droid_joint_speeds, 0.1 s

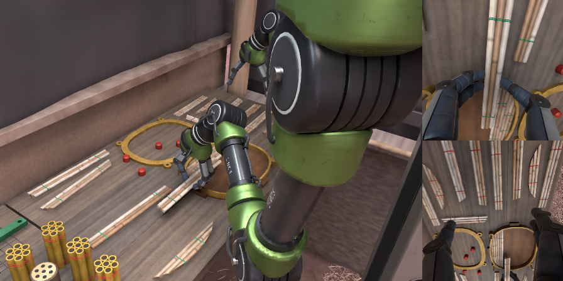R joints 49 15 118 27 -100 149, 418 -540 164, 0 0 -100, -99 10 0, 126, tips 0 -75 146, 12 74 147, -12 74 147. L joints -54 7 104 -32 -79 -136, 416 -126 44, 8 -1 -100, 99 -12 8, 26, tips 0 22 145, 12 -21 146, -12 -22 146. Torso joints 597. Base. Camera 52 601 675, 34 -78 -53, -90 -43 5

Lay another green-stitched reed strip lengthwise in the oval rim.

[0.00, 0.00, 0.00, 0.00, 0.00, 0.00, 0.00, 0.000, 0.000, 0.000, 0.000, 0.000, 0.000, 0.000, 0.000, 0.000, -0.08, 0.09, -0.12, -0.06, 0.01, 0.08, 0.91, 0.000, 0.000, 0.000, 0.000, 0.000, 0.000, 0.000, 0.000, 0.000, 0.000, 0.000, 0.000, 0.00]
